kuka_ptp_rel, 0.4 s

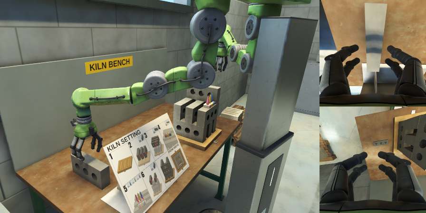R joints 36 4 84 29 70 -160 -64, 462 -472 400, 0 0 -100, -14 99 0, 24, tips 18 -20 146, 18 20 146, -18 23 147, -18 -23 146. L joints 47 4 57 23 149 101 -153, 403 547 144, 0 0 -100, 26 -96 0, 66, tips 19 41 146, 18 -41 146, -18 -41 146, -18 41 147. Torso joints 838. Base. Camera -425 838 681, 71 -61 -35, -64 -77 3

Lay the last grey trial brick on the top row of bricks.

R: GRIP(23.9)
L: PTP_REL {A1 -0.40, A2 4.41, A3 -9.61, A4 -0.95, A5 3.49, A6 -8.14, A7 3.87}
L: GRIP(66.1)
